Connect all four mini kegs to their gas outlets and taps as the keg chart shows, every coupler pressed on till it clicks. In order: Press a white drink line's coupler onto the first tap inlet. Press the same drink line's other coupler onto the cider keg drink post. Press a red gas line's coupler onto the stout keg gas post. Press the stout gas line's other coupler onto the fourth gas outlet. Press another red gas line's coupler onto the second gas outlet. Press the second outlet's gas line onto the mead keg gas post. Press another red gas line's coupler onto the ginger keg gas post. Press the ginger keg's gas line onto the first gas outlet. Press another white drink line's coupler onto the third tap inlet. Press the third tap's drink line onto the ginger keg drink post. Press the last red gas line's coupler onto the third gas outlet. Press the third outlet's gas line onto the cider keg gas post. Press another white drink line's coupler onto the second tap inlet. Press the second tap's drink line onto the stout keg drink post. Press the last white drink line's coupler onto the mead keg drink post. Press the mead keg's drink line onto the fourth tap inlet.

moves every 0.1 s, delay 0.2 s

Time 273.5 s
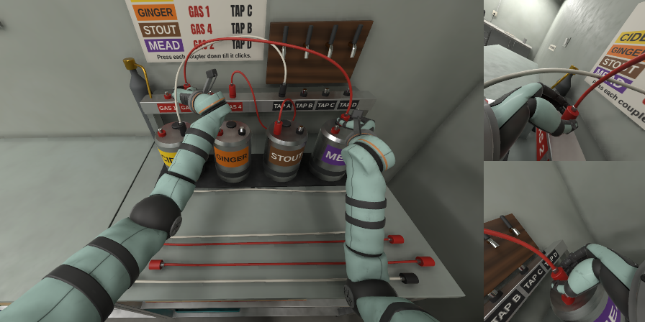C545 R572572362475524594597503526017t513523604i518551606m503553605e560614260 L452563396495518598600501505019t513477604i518445605m504445606e452581286 E500532

Lt504469486i499522491
hold
hold
Rm500495498
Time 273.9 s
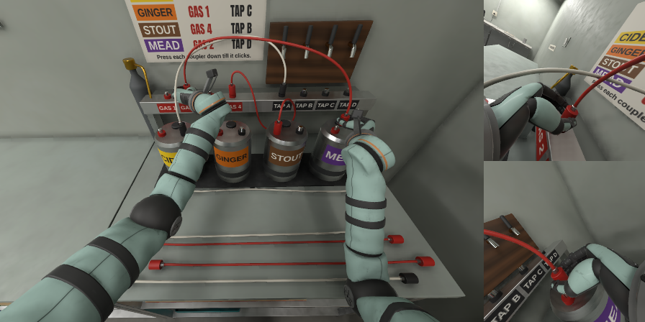C545 R572572362475524594597503526017t513522604i518551606m504552604e560614260 L452563396495518598600501505016t512474604i515445605m503446605e452581286 E500532

L501486493
L501487493
L501488493
L501489493
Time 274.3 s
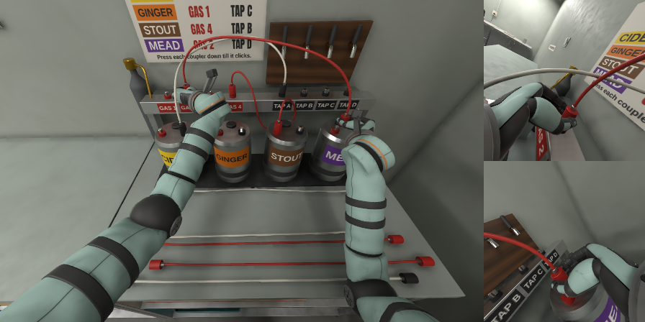C545 R572572362475524594597503526017t513522604i518551606m504552604e560614260 L452563396495518598600501505016t512474604i514445605m503446604e452581286 E500532

L501491493
L501492493
L501492494t502470486i503523491
L501493494e513480505
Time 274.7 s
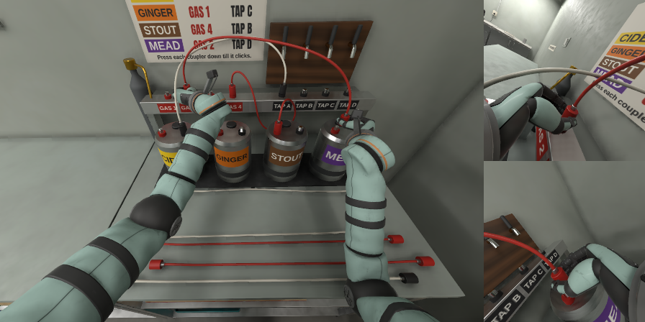C545 R572572363475524594597503526017t513522604i518551606m504552604e560614261 L452564396495518598600501505016t514474604i514445605m503446604e452581286 E500532

L501494493
L501495494
L500497494t500471486
L500498494
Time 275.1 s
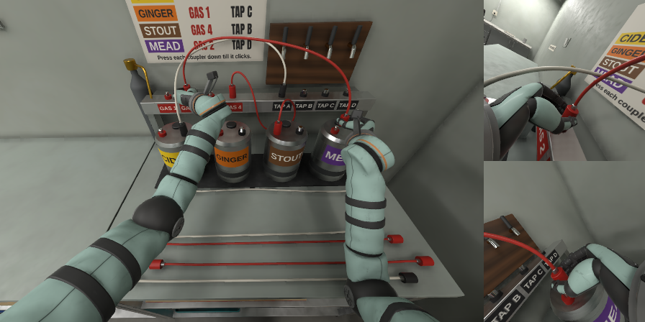C545 R572572363475524594597503526017t513522604i518551606m504552604e560614261 L452564397495517598600501505016t514474604i514445605m503446604e453581286 E500532

L499499494
L499500494
L499501495t502470485i502522491e512482505
L499503494501500498500
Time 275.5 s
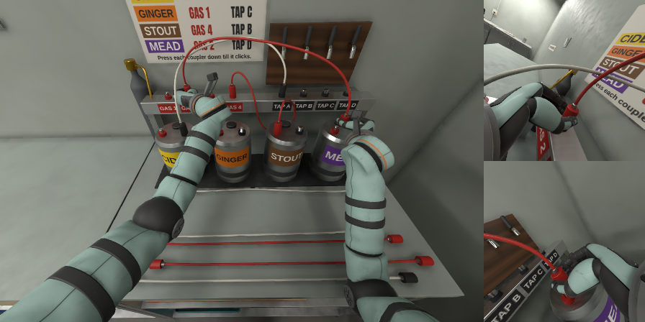C545 R572572363475524594597503526017t513522604i518551606m504552604e560614261 L452564397495516599600500505015t515473604i515445605m503446604e453582286 E500532

L499502495
L498503495
R499501499500500500500 L498488495504501498500
L498486496502501498500
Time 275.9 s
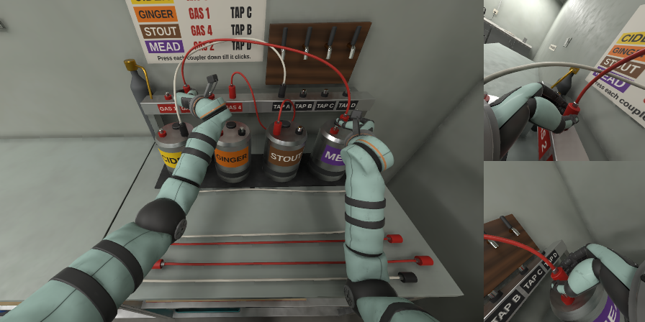C545 R572572363475524594597503526017t513522604i518551606m504552604e560614261 L452566397495516599600501505014t520473604i516445606m503447604e454582286 E500532

hold
hold
L499489494504500498500
L499489494
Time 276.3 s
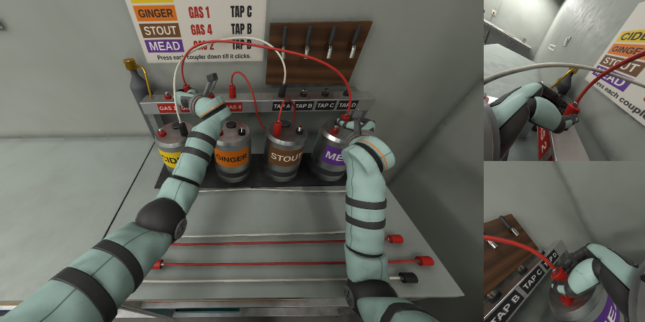C545 R572573363475524594597503525017t513522604i518551606m504552604e560614261 L452565397495517598600501505014t519473604i515445605m503447604e454582286 E500532

hold
hold
hold
hold
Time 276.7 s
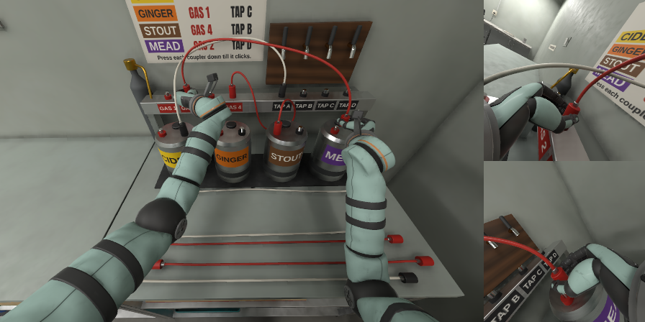C545 R572573363475524594597503525017t513522604i518551606m504552604e560614261 L452565397495517598600501505014t519473604i515444605m503447604e454582285 E500532

L499488494503500498500t499475489i502520493m501507498
L499487494t499489497i501508498m500503499
Lt500501500i499500500m500499500
Rt503518495m500496499 L498486494504501498500i499499500
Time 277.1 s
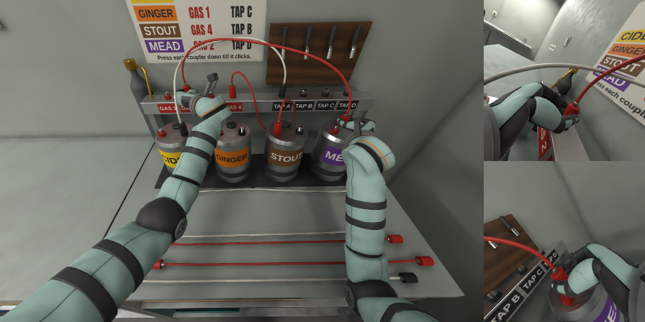C545 R572573362475524594597503525017t513522604i518551606m504552604e560614261 L452565397494518598600501506015t519473604i517444606m503446604e455582285 E500532

Lt499501500i499499500m500498500
L499485494t499502500i499498500m500498500
L499484494504500499500t499504499i499496499m500495500
L498483494504500500500t496508500i501494499m500493500
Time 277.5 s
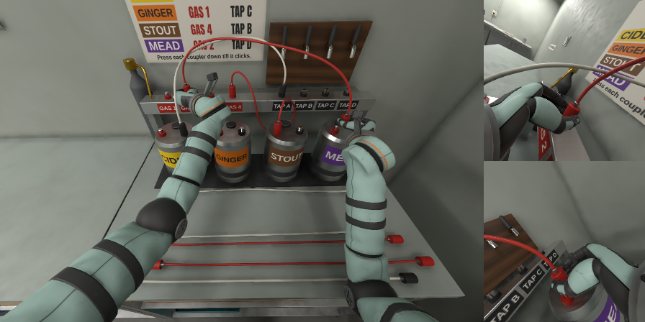C545 R572573362475524594597503525017t513523604i518551606m504553605e560614260 L452565396495519598600501505020t519476604i515442606m503444604e455582285 E500532

L498482493504500500500t495506501i502497500m500494501
L499481493504501500500i502500500m500498501
L499480493504501501500t497501500i502502500m500501501
L499480493
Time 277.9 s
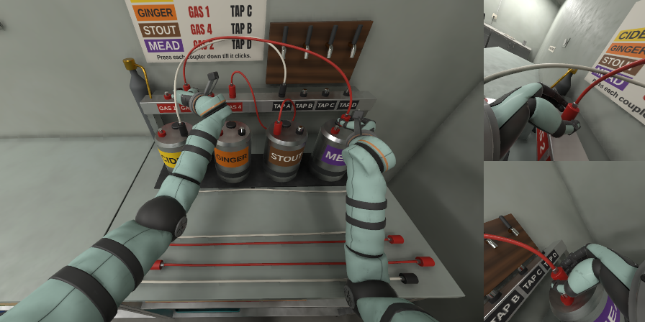C545 R572573362475524594597503525017t513523604i518551606m504553605e560614260 L452565397494519598600504505032t515482605i516438605m503437605e454581285 E500532

L499480493505500500500
R498500499 L499481492
L499481492504501499500
L499481492
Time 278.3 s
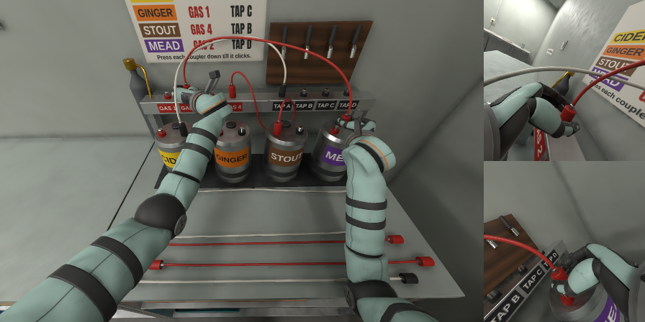C545 R572573362475524594597503525017t513523604i518551606m504553605e560614260 L452563397493520598600507506031t513482604i518439605m503439605e454579286 E500532

hold
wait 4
L499482492
hold
L499481491
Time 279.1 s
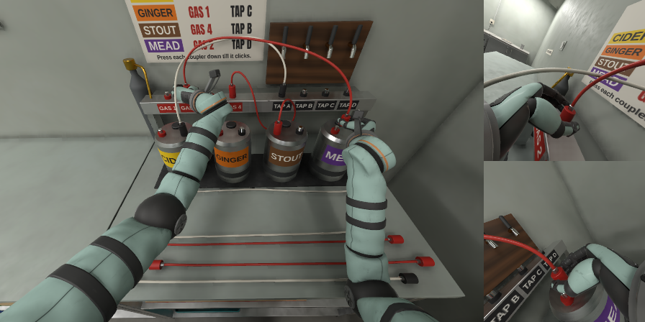C545 R572573362475524594597503525017t513523604i518551606m504553605e560614260 L452563397493520598600507505031t513482604i518439605m503439605e454579286 E500532

hold
hold
L497485491t499498500i500502500m500503500
L496486491t499496500i500505500m500505500
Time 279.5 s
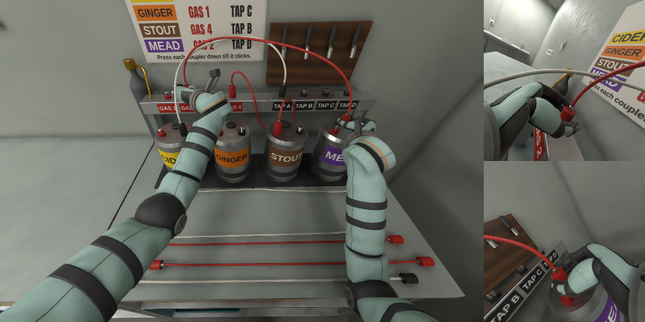C545 R572573362475524594597503525017t513523604i518551606m504553605e560614260 L452562397493520598600507505031t513482604i518439605m503439605e455579286 E500532

Lm500505500
Lt500496500i500505500m500505500
Lt500496500i500505500m500505500
Lt500496500i500503500m500506500
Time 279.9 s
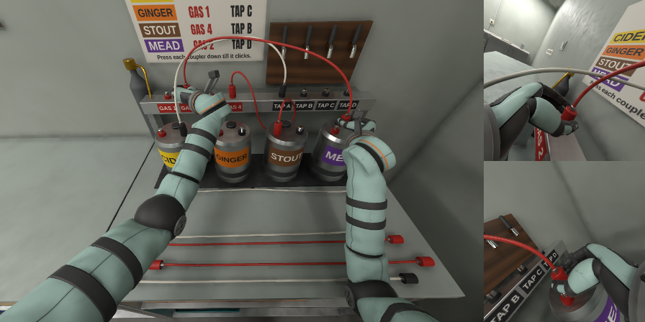C545 R572573362475524594597503525017t513523604i518551606m504553605e560614260 L451563397493520598600507505022t512479604i518444605m503444605e454580286 E500532

Lt501494499i500504499m500503499
Lt502479493i499513495m501507496
L499484492t504467484i499522490m501511494
Lt505464481i499523489m501513493
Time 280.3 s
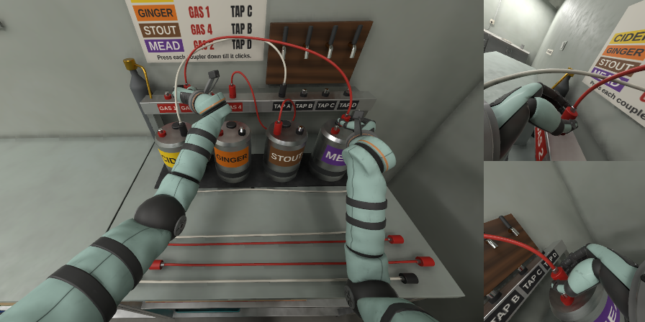C545 R572573362475524594597503525017t513523604i518551606m504553605e560614260 L451563397493520598600507505018t513477604i518446605m503446606e454580286 E500532

Lt505464481i500524489m500514494
hold
Li499524489
hold
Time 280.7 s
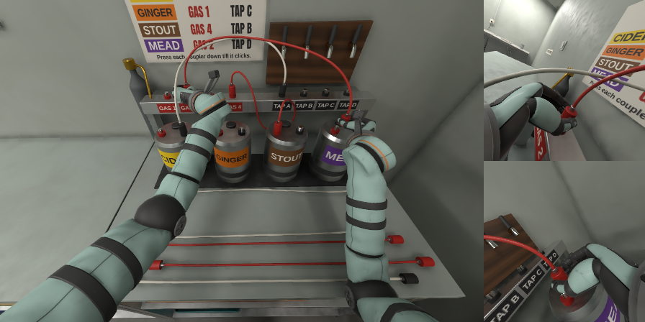C545 R572573362475524594597503525017t513523604i518551606m504553605e560614260 L451563397493520598600507505016t513475604i516446605m503447605e454580286 E500532

hold
L499488492
L499491493
L499495493
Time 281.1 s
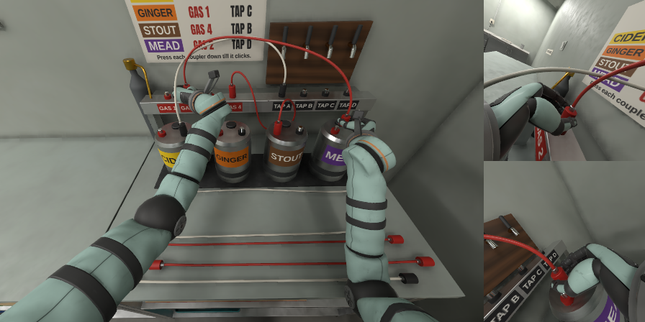C545 R572573362475524594597503525017t513523604i518551606m504553605e560614260 L451563397493520598600507505016t514475604i517446605m502447605e454580286 E500532

L499498494
L499501494t501466482i499526488
L499503494t502466482i499526488
L499502494
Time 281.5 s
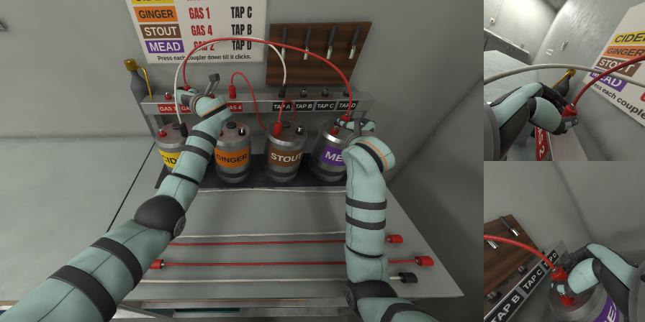C545 R572573363475523594597503525017t513523604i518551606m504553605e560614261 L451565398493518598600507506015t518474604i518445605m502447605e454581286 E500532

hold
hold
hold
L499500494502500498500
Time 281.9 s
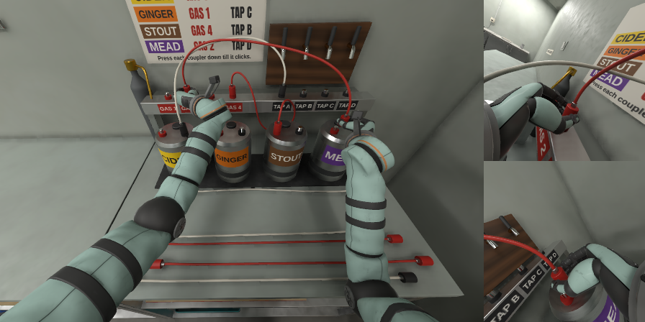C545 R572573363475524594597503525017t513523604i518551606m504553605e560614261 L451565398493517598600507505014t520473603i518445605m502448605e454581286 E500532

hold
hold
hold
L500499495500501500500
L501498495499500503500
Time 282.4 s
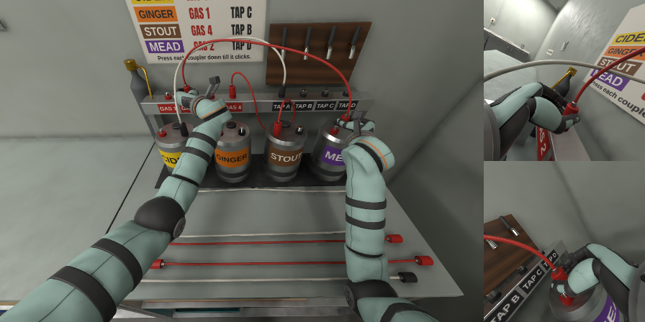C545 R572573363475524594597503525017t513523604i518551606m504553605e560614261 L451565398493517598600507506014t521473603i518445606m502448605e454581286 E500532

L502498495499500504500
L502498495499501503500
L503497495499501503500
L504496495500501503500
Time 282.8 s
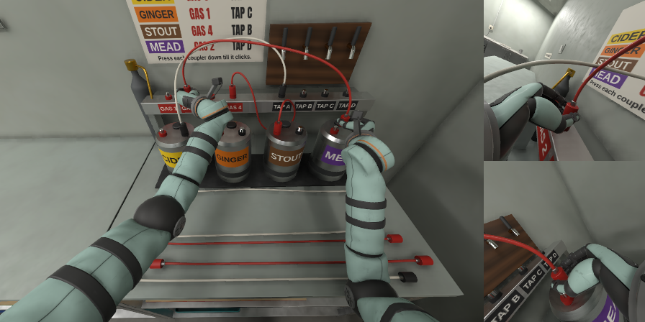C545 R572573363475523594597503525017t513523604i518551606m504553605e560614261 L452566398491520598599515506013t522471603i517443606m502447605e454581287 E500532

L504495495500501503500
L504495495500501503500
L503495495501501501500
hold
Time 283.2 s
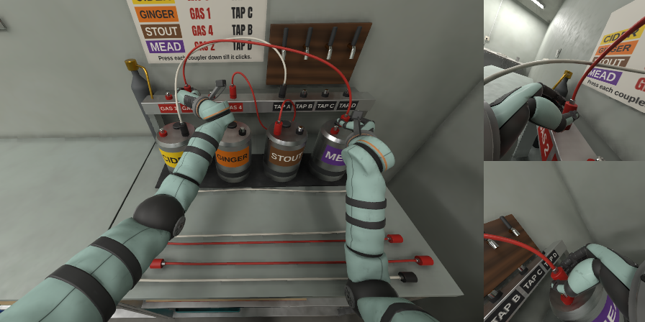C545 R572573363475524594597503525017t513523604i518551606m504553605e561614262 L453566398489524596597524505012t523468602i517441606m502446605e454580287 E500532

hold
hold
L501491495t497479490i500524492m502511496
L500487495t498493498i500508499m501504499
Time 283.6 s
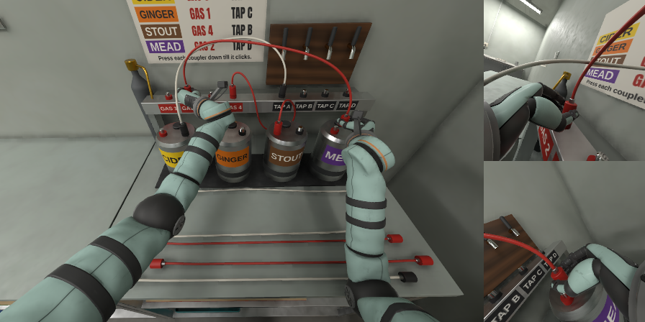C545 R572573363475524594597503525017t513523604i518551606m504553605e561614262 L453566398488525596596526505012t524468602i517441606m502446605e454580287 E500532

L499484494503501497500t500501500i500499500m499500500
L498480494t499501500i499499500m499499500
Lt499501500i499499500m499499500
L499480492505501498500t500502500i500498500m500498500
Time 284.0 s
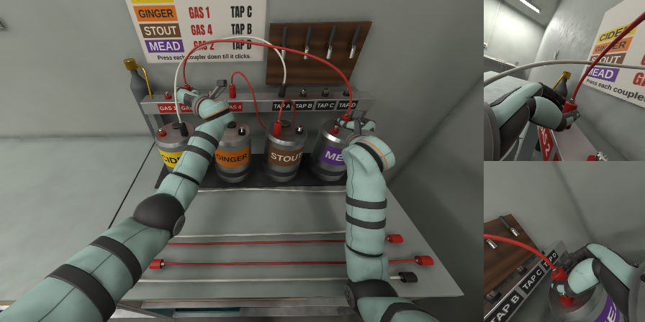C545 R572573363475524594597503525017t513523604i518551606m504553605e560614261 L452566398488527596597526504016t524470602i517439606m502444606e453580286 E500532

Lt498507500i500495499m500495499
Lt493513502i501497499m501494500
Lt491511502i501500499m501496500
Lt492507502i501502500
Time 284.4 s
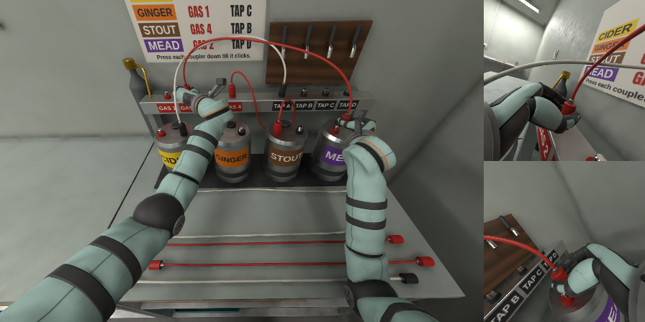C545 R572572362475524594597503525017t513523604i518551606m504553605e560614260 L452566397488528595597526504026t522476603i517435606m502439605e453580286 E500532

Lm501500500
Lt497501500
L500479491i500501500
L500478491
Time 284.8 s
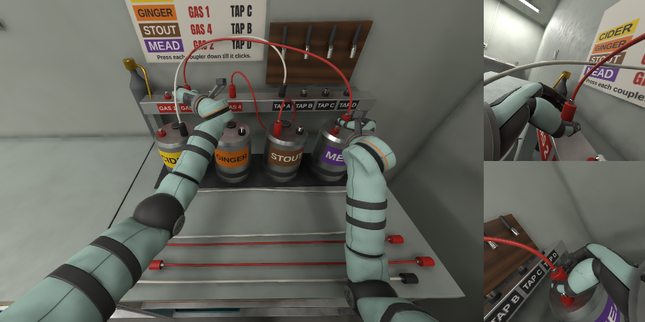C545 R572572362475524594597503525017t513523604i518551606m504553605e560614260 L452566397488528595597526504033t514483605i518437606m503438605e453580286 E500532

hold
hold
hold
L500479490506501497500
L500479490506501496500
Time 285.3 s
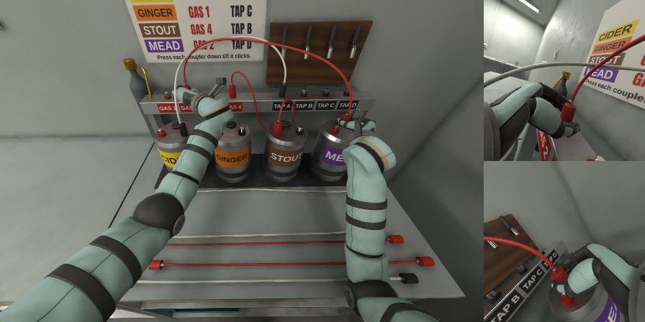C545 R572573362475524594597503525017t513523604i518551606m504553605e560614260 L452565397488528595597526504033t513483604i518438606m503438605e454579286 E500532

Rt501518494 L499479490506501496500
L499478490506501496500
L498479491506501495500
L498479491506501495500
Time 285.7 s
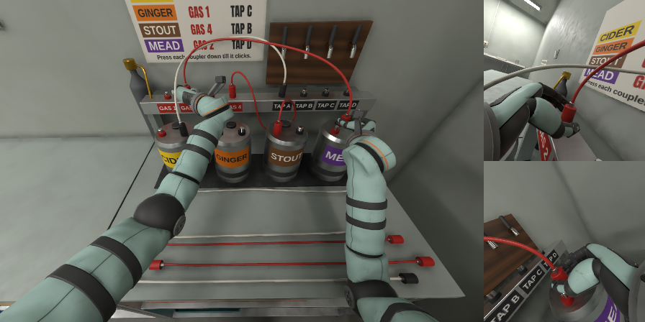C545 R572573362475524594597503525017t513523604i518551606m504553605e560614260 L452564397489527596597523504033t513483604i518438606m503438605e454580286 E500532

L499480491506501496500
L499481492506501496500
L498481492506501495500
L498481491506501495500
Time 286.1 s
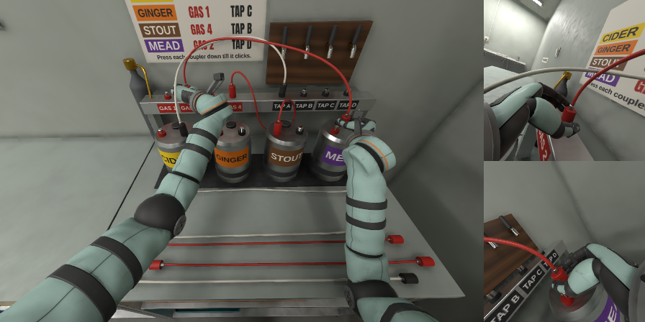C545 R572573362475524594597503525017t513523604i518551606m504553605e560614260 L452563397491526596598519504033t513483604i518438606m503438605e454580286 E500532

L499481491506500496500
L499481491506500496500
L498481491506501496500
L498482491506501496500
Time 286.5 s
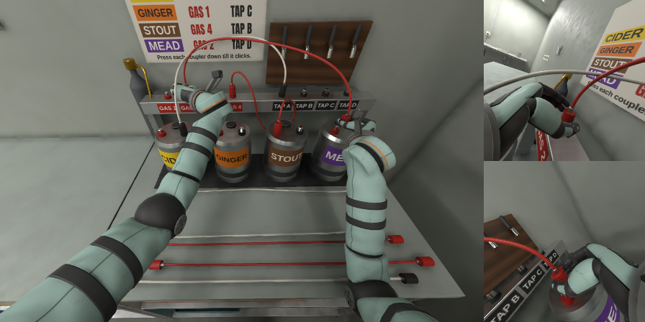C545 R572573362475524594597503525017t513523604i518551606m504553605e560614260 L452562397491525596599515505033t513483604i518438606m503438605e455579286 E500532

Rt503518495 L498482492506500496500
L499482492505500496500
L499481491505501496500
L498481491506501496500
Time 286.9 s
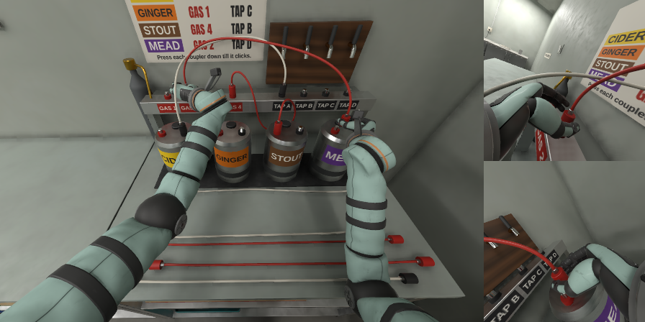C545 R572573362475524594597503525017t513523604i518551606m504553605e560614260 L452561396492524597599512505033t513483604i518438606m503438605e455579286 E500532

L497483492506501496500
L498483492505500495500
L498483491505500495500
L498483491
